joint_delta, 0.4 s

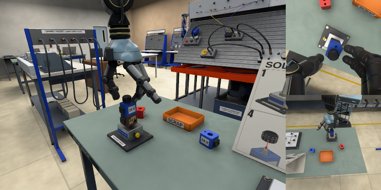R joints -7 28 -10 106 7 46 42, 692 -7 969, 0 0 -100, 67 -74 0, 48, tips 0 -37 176, 30 35 178, 0 34 178, -30 125 157. Torso joints 471. Camera 574 -483 1135, 34 88 -33, 93 -37 -4

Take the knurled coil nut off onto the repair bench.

R412508395505568503886499t500500500i500500499m500500500r500500500
